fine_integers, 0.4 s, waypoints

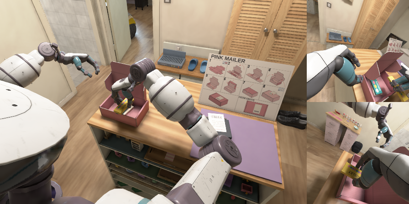R 630 141 1026, -1 1 -100, 12 99 1, 39, tips 21 26 153, 30 86 155, 6 86 155. L 743 394 1084, -17 -77 -61, -98 15 9, 34, tips 21 -31 153, 30 -85 155, 6 -85 154. Base. Camera 78 -266 1649, 67 29 -68, 38 -93 -3
63036,14075,102560,-1846,-31297,-204,3939,2065,2599,15330,2974,8571,15466,560,8586,15505,74264,39410,108419,15469,-17235,6576,3385,2146,-3089,15306,2996,-8497,15469,571,-8530,15429,0,0,0

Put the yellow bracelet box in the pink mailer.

68160,19454,100684,-1926,-31372,-328,2485,2199,4642,14918,2914,7267,15162,652,7772,15184,74271,39396,108436,15474,-17232,6592,3348,2128,-3079,15381,2970,-8499,15515,622,-8554,15410,-2,3,-2
